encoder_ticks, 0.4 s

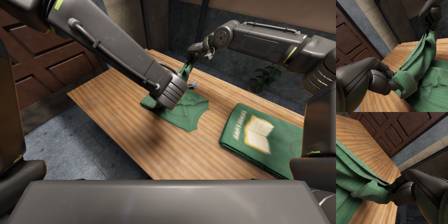R joints 102 38 -104 82 98 -40 -9, 648 -121 1027, 20 0 -98, 64 76 13, 0, tips 12 38 103, 17 49 106, 3 47 104, -11 42 103, -23 44 92. L joints 137 5 -126 128 73 -74 150, 443 20 1027, 26 -6 -96, -87 -45 -21, 0, tips 14 -38 102, 17 -50 105, 3 -48 104, -11 -44 102, -24 -46 92. Torso joints 703. Base. Head 0 56. Camera 125 -1 1361, 56 0 -83, 0 -100 0
3209,2484,868,2985,3160,1592,1948,0,12,38,103,17,49,106,3,47,104,-11,42,103,-23,44,92,3604,2103,619,3501,2881,1206,3758,0,14,-38,102,17,-50,105,3,-48,104,-11,-44,102,-24,-46,92,703,0,0,2048,2047,2686

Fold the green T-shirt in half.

3161,2548,884,3013,3193,1620,1876,0,15,55,95,17,35,100,4,44,103,-11,42,103,-23,44,92,3564,2016,633,3489,2890,1172,3814,0,15,-52,95,17,-37,100,4,-44,102,-11,-44,102,-23,-46,92,703,0,0,2048,2047,2685
